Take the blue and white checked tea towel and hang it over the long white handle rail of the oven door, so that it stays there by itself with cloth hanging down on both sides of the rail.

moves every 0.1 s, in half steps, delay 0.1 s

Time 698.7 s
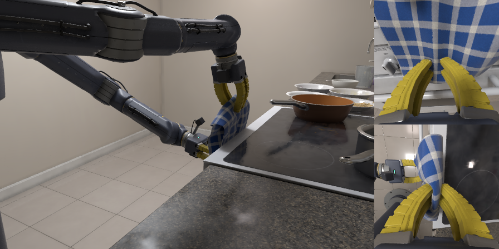C516 R536559476523596515581489443004e462503405 L534605488585521451450500413018e415557553

R495550503504502502500 L505548497
R493550504505500501500 L502548499
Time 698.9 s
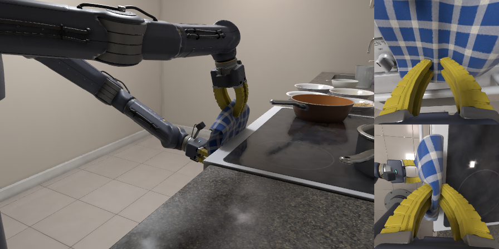C516 R535564476522596516581491442004e462506405 L535611487585521451450500414018e418557550

R490552503 L500542500
R489554504504498500500 L497532502500500500508
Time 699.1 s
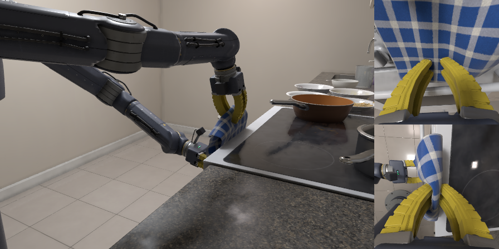C516 R534570477522596518581492442004e462509404 L535615487584521451450500414018e419557548

R483556507505496497500 L479512516
R481558506506496494500 L457496534500498500523
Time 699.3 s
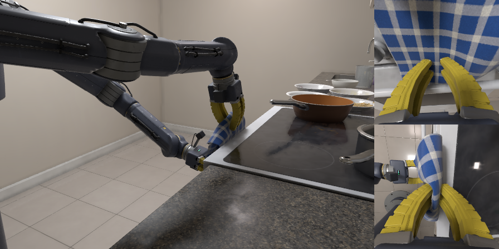C516 R533576477523595519582492443004e462514402 L533617488584521451450500414018e418558549

R475558512506496494500e495556475 L438482554
R475558512506494494500e493556476 L428480564501502502539
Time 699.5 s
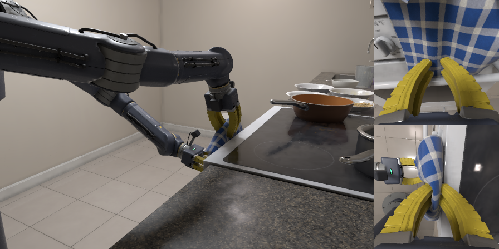C516 R530582478524595522583491445004e461520399 L527615494585521452451500413029e411557555

R471568514508494493500e493548479 L438474577507508508500
R468574516507494492500e491548480 L451470583513514515530
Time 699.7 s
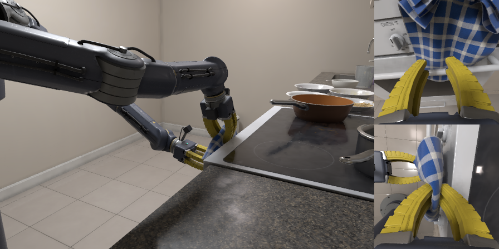C516 R527589480526593524584491446004e461525397 L520613501583524450449500414055e406551563

R465574520507492492500 L466466589515518519500
R461570525507492492500 L474468591516518521518e521372553
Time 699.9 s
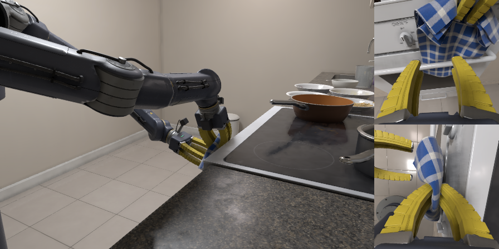C516 R524597482528592527585489448004e459530395 L516609510579532447444502417072e407539570

R457564525506496490500e484540493 L478470591517518522500e522382538
R451558528502498487500e489526497 L480472590517518522500e520390528
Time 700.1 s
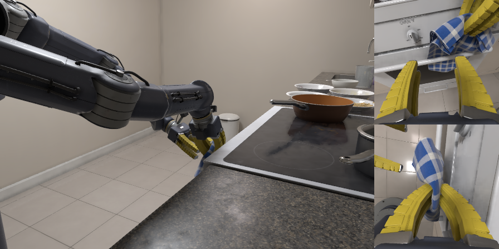C516 R519604485531591529585487450004e457535394 L514606520573541445439502421087e409527575

R450556529501498486500e489522504 L481470592517518522514e521396520
R448562530500498484500e485520513 L478468595518520524500e517404513
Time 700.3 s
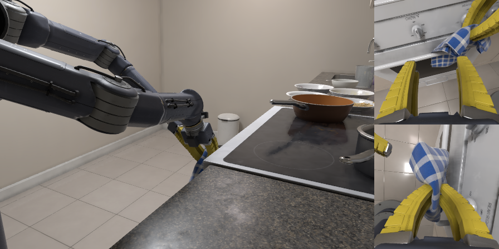C516 R514610488536589529585482450004e456537395 L512603529566549443434502425095e410516577

R455572526500498484500e477530520 L478470591518518524515e514418508
R468580521498496485500e472534528 L482476577516516521500e514438504
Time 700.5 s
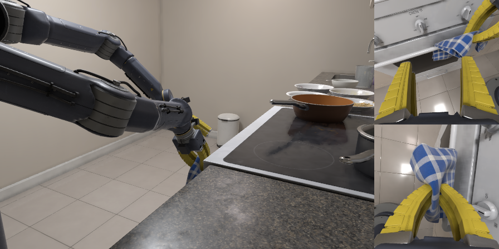C516 R509617491541586530584477451004e454540397 L509600539558558443429501429108e411508578

R484582509498498485500e470536529 L489484553511510515500e509462500
R497576502500498484500e467538526 L496492525e506482499
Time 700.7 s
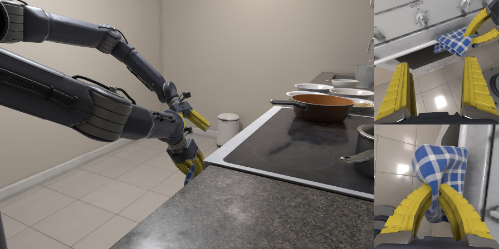C516 R507626492545584529583472452004e451544400 L508598545553563443426500432110e412504579

R509566492499498487500 L500498507502502503500e503494498
R522554485499498489500 L502500499
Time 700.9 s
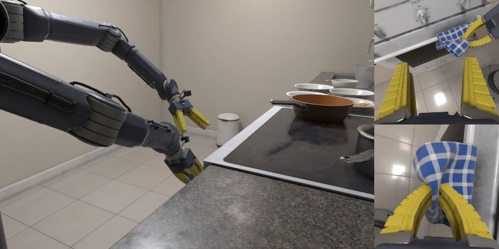C516 R507634492549582529582468453004e447548403 L508598546552564443426500433110e412503579

R529542481500500491500e480516518
R529534481500500491500e485510518
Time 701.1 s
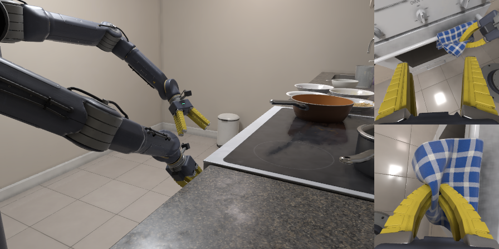C516 R510639490552581529581465453004e445550405 L508598545551564443426500433110e412503578

R524522486500500493500
R512510493
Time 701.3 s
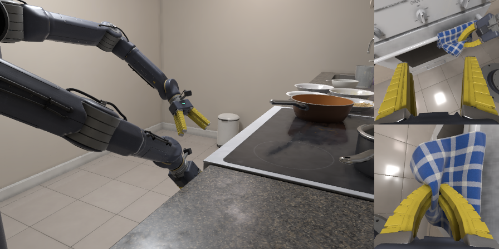C516 R513641489554579530580463453004e443551406 L508598546551564443426500433110e412503578

hold
hold
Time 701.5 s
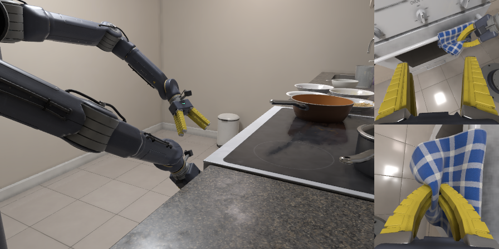C516 R513641488554579530580463453004e443552406 L508598545551564443426500433110e412503578

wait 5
R500500500500500500525
hold
hold
hold
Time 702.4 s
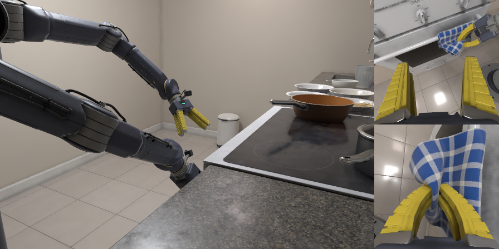C516 R513641488554579530580463453004e443552406 L508598545551564443426500433110e412503578

hold
hold
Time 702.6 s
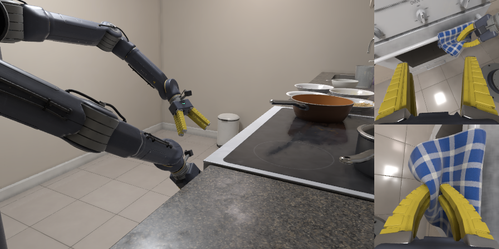C516 R513641488554579530580463453019e443552406 L508598545551564443426500433110e412503578

hold
hold
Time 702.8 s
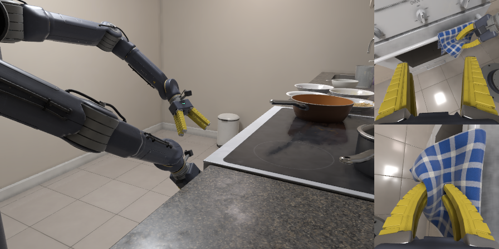C516 R513641488554579530580463453027e443552406 L508598545551564443426500433110e412503578

R494498501500500500506
R481492504
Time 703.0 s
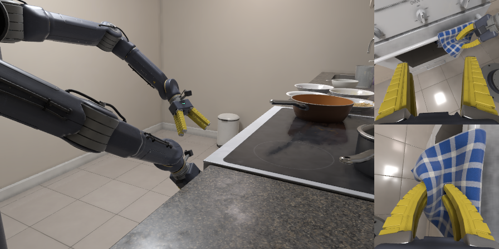C516 R513641488554579530580463453032e443551406 L508598545551564443426500433110e412503578

R465484506500500500515
R446472510
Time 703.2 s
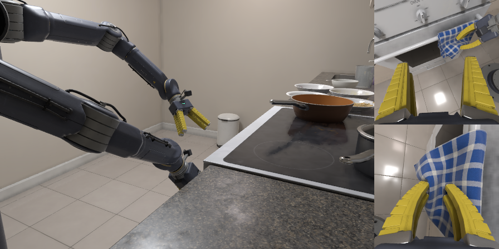C516 R511640489554579529580463453039e445551403 L508598545551564443426500433110e412503578

R437458511502498503532
R434444505506498510500
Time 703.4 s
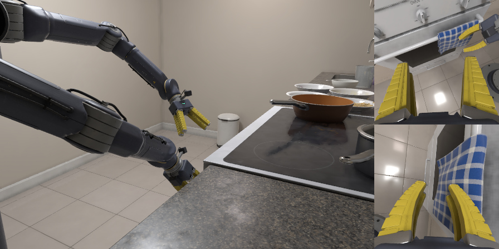C516 R504637490554579530580463453055e448549399 L508598545551564443426500433110e412503578

R436438502506500515539
R441436501506500515500
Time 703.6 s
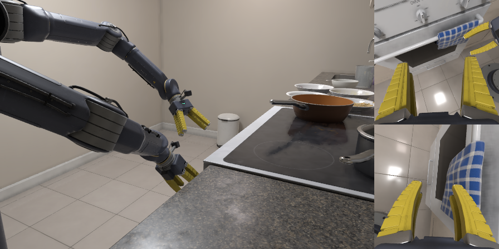C516 R497630490551580532582467452080e453545394 L508598545551564443426500433110e412503578

R448444502507498512524e529464470
R463458500506500510500
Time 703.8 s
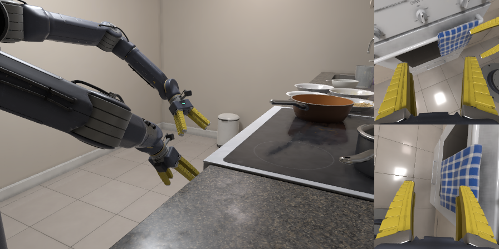C516 R491624490547581534583472452103e456542390 L508598546551564443426500433110e412503578

R476474502502500508500
R489486501
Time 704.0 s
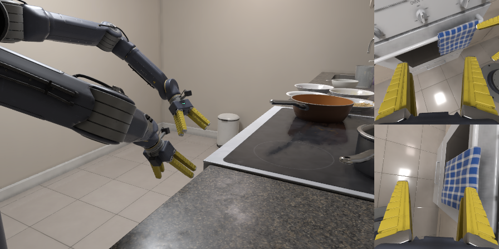C516 R488620490545582536584476451110e457540389 L508598545551564443426500433110e412503578

hold
hold
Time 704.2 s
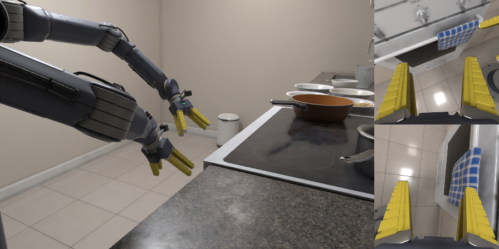C516 R487619490544583536584476451110e457539389 L508598545551564443426500433110e412503578

hold
hold
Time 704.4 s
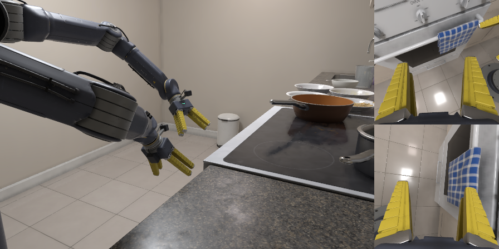C516 R487619490544583536584477451110e457539389 L508598545551564443426500433110e412503578

hold
hold
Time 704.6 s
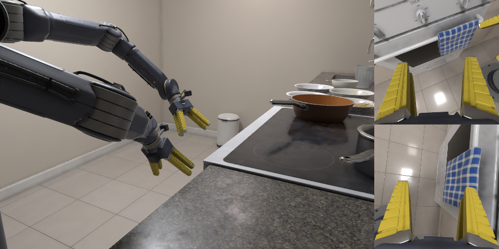C516 R487619490544583536584477451110e457539389 L508598545551564443426500433110e412503578

hold
hold
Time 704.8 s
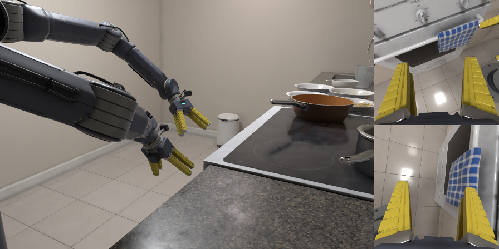C516 R487619490544583536584477451110e457539389 L508598545551564443426500433110e412503578

hold
hold
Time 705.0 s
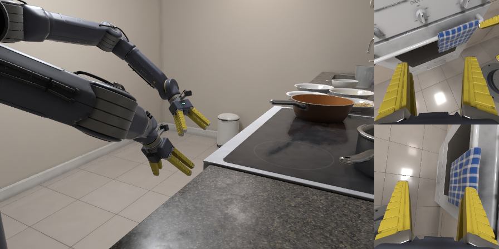C516 R487619490544583536584477451110e457539389 L508598545551564443426500433110e412503578

hold
hold
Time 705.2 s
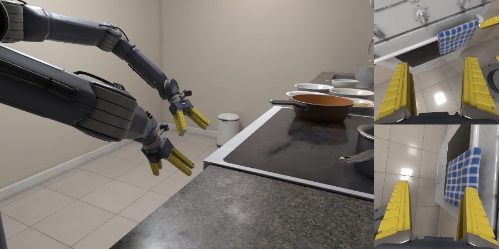C516 R487619490544583536584477451110e457539389 L508598545551564443426500433110e412503578

hold
hold
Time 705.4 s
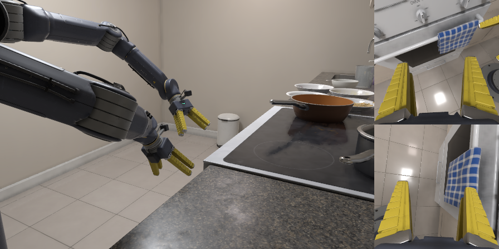C516 R487619490544583536584477451110e457539389 L508598545551564443426500433110e412503578

hold
hold
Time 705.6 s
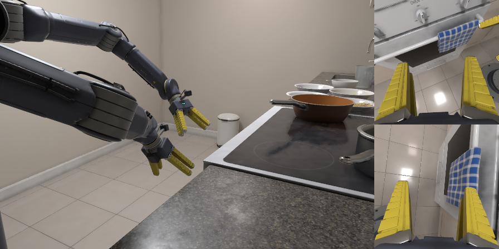C516 R487619490544583536584477451110e457539389 L508598545551564443426500433110e412503578

hold
hold
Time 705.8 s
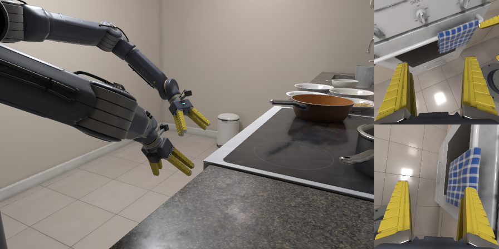C516 R487619490544583536584477451110e457539389 L508598545551564443426500433110e412503578

hold
hold
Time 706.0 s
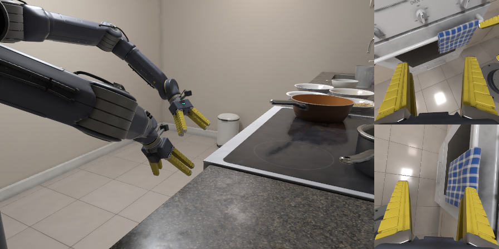C516 R487619490544583536584477451110e457539389 L508598545551564443426500433110e412503578

hold
hold
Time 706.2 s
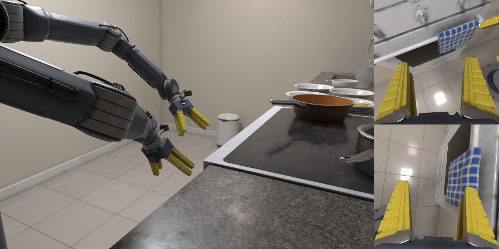C516 R487619490544583536584477451110e457539389 L508598545551564443426500433110e412503578

hold
hold
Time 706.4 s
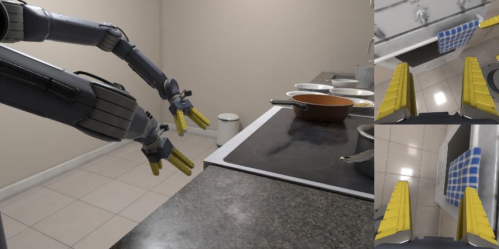C516 R487619490544583536584477451110e457539389 L508598545551564443426500433110e412503578

hold
hold
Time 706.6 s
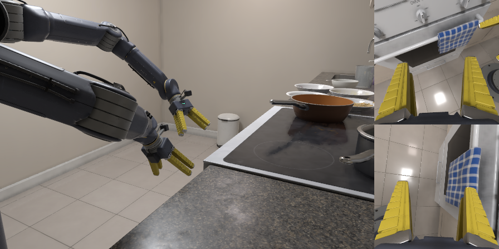C516 R487619490544583536584477451110e457539389 L508598545551564443426500433110e412503578

done
